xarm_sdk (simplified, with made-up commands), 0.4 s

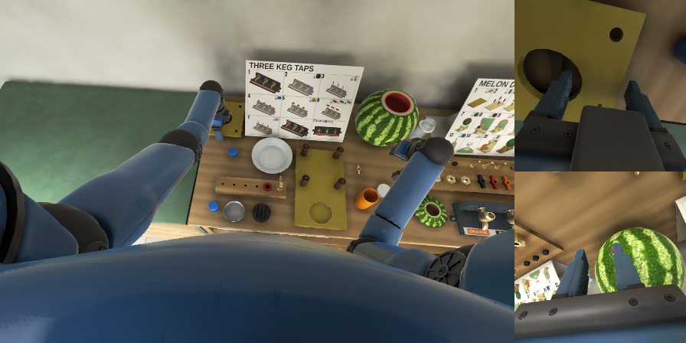R 516 -452 150, 45 -16 -88, 38 92 3, 36. L 641 213 29, 0 0 -100, -100 -1 0, 75. Base. Camera 89 5 864, 40 4 -91, 9 -100 0
right.set_servo_cartesian([516.1, -451.7, 149.6, 177.9, 28.5, 156.4])
right.set_gripper_position(322)
left.set_servo_cartesian([641.2, 213.0, 28.6, -179.8, -0.3, -89.6])
left.set_gripper_position(678)
base.move(0.0, 0.0, 0.0)

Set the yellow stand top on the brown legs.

right.set_servo_cartesian([516.1, -451.5, 149.4, 177.9, 28.5, 156.4])
left.set_servo_cartesian([640.5, 212.8, 28.0, -179.8, -0.3, -90.1])
left.set_gripper_position(407)
base.move(0.0, 0.1, 0.0)
